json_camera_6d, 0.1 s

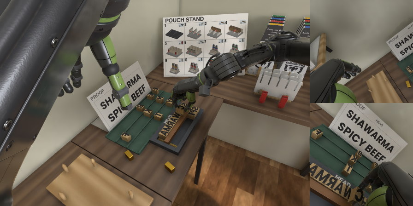R 99 15 662, -1 74 67, -85 -36 38, 13, tips 15 28 124, 15 68 125, 6 45 63, -10 43 56, -22 42 51. L -93 -17 283, 7 77 64, 85 29 -44, 96, tips 15 12 123, 21 -106 124, 4 -106 125, -13 -107 122, -28 -104 102. Base. Camera 514, -7 -77 -64
{"right": {"position": [0.099, 0.015, 0.662], "rotation": [-0.525, 0.568, -0.634, -0.851, -0.357, 0.385], "gripper": 0.013, "thumb": [0.015, 0.028, 0.124], "index": [0.015, 0.068, 0.125], "middle": [0.006, 0.045, 0.063], "ring": [-0.010, 0.043, 0.056], "little": [-0.022, 0.042, 0.051]}, "left": {"position": [-0.093, -0.017, 0.283], "rotation": [0.524, -0.572, 0.631, 0.849, 0.291, -0.441], "gripper": 0.096, "thumb": [0.015, 0.012, 0.123], "index": [0.021, -0.106, 0.124], "middle": [0.004, -0.106, 0.125], "ring": [-0.013, -0.107, 0.122], "little": [-0.028, -0.104, 0.102]}, "base": [0.000, 0.000, 0.000]}

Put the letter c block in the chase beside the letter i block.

{"right": {"position": [0.126, 0.032, 0.653], "rotation": [-0.524, 0.568, -0.634, -0.852, -0.351, 0.390], "gripper": 0.000, "thumb": [0.016, 0.045, 0.119], "index": [0.018, 0.051, 0.120], "middle": [0.006, 0.045, 0.063], "ring": [-0.010, 0.043, 0.056], "little": [-0.022, 0.042, 0.051]}, "left": {"position": [-0.092, -0.017, 0.283], "rotation": [0.524, -0.572, 0.631, 0.849, 0.291, -0.441], "gripper": 0.096, "thumb": [0.015, 0.012, 0.123], "index": [0.021, -0.106, 0.124], "middle": [0.004, -0.106, 0.125], "ring": [-0.013, -0.107, 0.122], "little": [-0.028, -0.104, 0.102]}, "base": [0.000, 0.000, 0.000]}
